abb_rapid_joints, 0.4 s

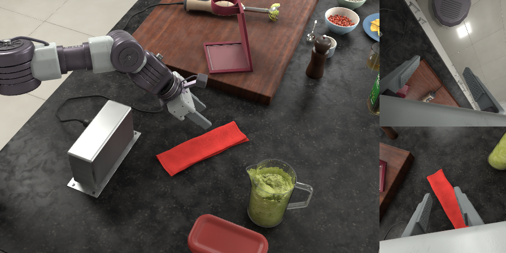R joints 116 56 -124 63 -49 6 -70, 689 -551 118, 61 -10 -79, -15 -99 0, 51. L joints 159 -4 -133 87 -40 70 -173, 446 -14 317, 0 0 -100, 0 100 0, 104. Torso joints 689. Camera 325 -1323 1025, 26 62 -74, 93 -36 2
T_ROB_R: MoveAbsJ [116.0,56.0,-123.5,62.9,-48.7,6.4,-69.7], vmax, fine, tool0;
T_ROB_R: g_MoveTo 50.6;
T_ROB_L: MoveAbsJ [158.6,-4.2,-133.4,87.4,-40.1,70.1,-173.0], vmax, fine, tool0;
T_ROB_L: g_MoveTo 104.0;
Set_torso [689.4];

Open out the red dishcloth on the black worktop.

T_ROB_R: MoveAbsJ [104.1,48.2,-125.3,45.9,-44.3,18.5,-74.9], vmax, fine, tool0;
T_ROB_R: g_MoveTo 35.6;
T_ROB_L: MoveAbsJ [158.7,-4.1,-133.3,87.6,-40.1,70.1,-172.9], vmax, fine, tool0;
